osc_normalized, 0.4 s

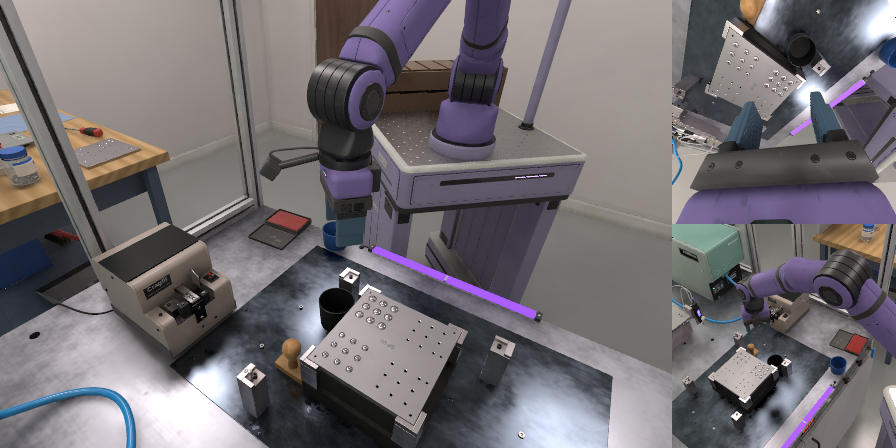R 750 -537 264, 0 1 -100, -100 -4 0, 60. Camera 1199 -633 573, -81 15 -56, 18 98 1

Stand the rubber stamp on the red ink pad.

[0.167, -0.299, -0.229, -0.013, 0.005, -0.464, -0.28]
